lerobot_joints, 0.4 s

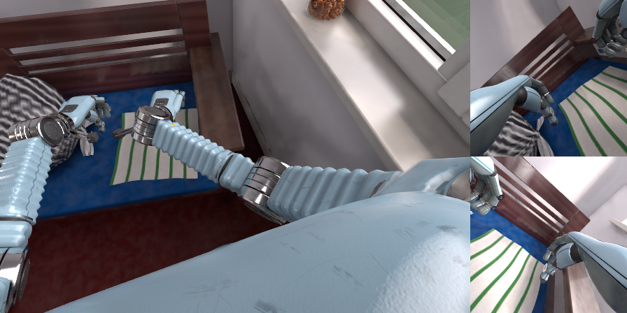R joints 37 -7 -29 64 -33 -65 65, 608 34 643, -1 0 -100, 96 -26 -1, 37, tips 16 62 127, 25 116 127, 6 116 127, -11 117 122, -27 120 106. L joints 32 29 -14 66 41 -37 -10, 659 234 642, -1 0 -100, -97 26 1, 36, tips 16 -63 127, 25 -116 127, 6 -115 127, -11 -117 122, -28 -120 106. Torso joints 322. Head -19 64. Camera 127 -20 1257, 41 -14 -90, -33 -95 0
{"right_j1.pos": 36.8, "right_j2.pos": -6.5, "right_j3.pos": -29.4, "right_j4.pos": 64.2, "right_j5.pos": -32.5, "right_j6.pos": -64.9, "right_j7.pos": 64.9, "right_grip.pos": 34, "right_thumb_x.pos": 16.1, "right_thumb_y.pos": 62.5, "right_thumb_z.pos": 127.0, "right_index_x.pos": 24.8, "right_index_y.pos": 115.6, "right_index_z.pos": 127.1, "right_middle_x.pos": 6.4, "right_middle_y.pos": 116.0, "right_middle_z.pos": 127.0, "right_ring_x.pos": -11.3, "right_ring_y.pos": 116.7, "right_ring_z.pos": 122.4, "right_little_x.pos": -27.4, "right_little_y.pos": 119.7, "right_little_z.pos": 106.2, "left_j1.pos": 31.8, "left_j2.pos": 29.2, "left_j3.pos": -14.4, "left_j4.pos": 65.7, "left_j5.pos": 41.3, "left_j6.pos": -36.9, "left_j7.pos": -10.4, "left_grip.pos": 33, "left_thumb_x.pos": 16.1, "left_thumb_y.pos": -63.0, "left_thumb_z.pos": 126.9, "left_index_x.pos": 24.6, "left_index_y.pos": -115.6, "left_index_z.pos": 127.1, "left_middle_x.pos": 6.3, "left_middle_y.pos": -115.4, "left_middle_z.pos": 126.9, "left_ring_x.pos": -11.2, "left_ring_y.pos": -116.7, "left_ring_z.pos": 122.4, "left_little_x.pos": -27.7, "left_little_y.pos": -119.6, "left_little_z.pos": 106.4, "t1.pos": 321.8, "pan.pos": -19.0, "tilt.pos": 64.1}

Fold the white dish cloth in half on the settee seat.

{"right_j1.pos": 36.3, "right_j2.pos": -6.9, "right_j3.pos": -28.1, "right_j4.pos": 68.3, "right_j5.pos": -34.3, "right_j6.pos": -66.2, "right_j7.pos": 62.8, "right_grip.pos": 34, "right_thumb_x.pos": 16.1, "right_thumb_y.pos": 62.5, "right_thumb_z.pos": 126.6, "right_index_x.pos": 24.8, "right_index_y.pos": 115.5, "right_index_z.pos": 126.8, "right_middle_x.pos": 6.4, "right_middle_y.pos": 116.0, "right_middle_z.pos": 126.7, "right_ring_x.pos": -11.3, "right_ring_y.pos": 116.5, "right_ring_z.pos": 122.4, "right_little_x.pos": -27.3, "right_little_y.pos": 119.5, "right_little_z.pos": 106.2, "left_j1.pos": 31.2, "left_j2.pos": 30.6, "left_j3.pos": -13.5, "left_j4.pos": 70.7, "left_j5.pos": 39.8, "left_j6.pos": -38.4, "left_j7.pos": -8.0, "left_grip.pos": 33, "left_thumb_x.pos": 16.1, "left_thumb_y.pos": -61.9, "left_thumb_z.pos": 126.7, "left_index_x.pos": 24.8, "left_index_y.pos": -116.3, "left_index_z.pos": 126.8, "left_middle_x.pos": 6.3, "left_middle_y.pos": -116.1, "left_middle_z.pos": 126.7, "left_ring_x.pos": -11.3, "left_ring_y.pos": -116.5, "left_ring_z.pos": 122.4, "left_little_x.pos": -27.7, "left_little_y.pos": -119.5, "left_little_z.pos": 106.4, "t1.pos": 279.6, "pan.pos": -19.0, "tilt.pos": 64.1}
